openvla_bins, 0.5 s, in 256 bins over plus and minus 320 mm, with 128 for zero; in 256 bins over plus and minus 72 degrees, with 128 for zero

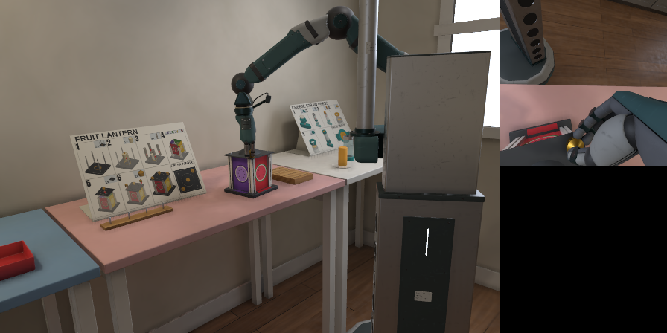R 4 -57 1334, 7 63 77, -1 78 -63, 14, tips 15 33 124, 21 61 125, 4 64 125. Base. Camera 437, -4 -97 -24

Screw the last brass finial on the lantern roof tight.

125 128 129 133 228 153 0 128 128 128 128 128 128 128 128 128 128 128 128
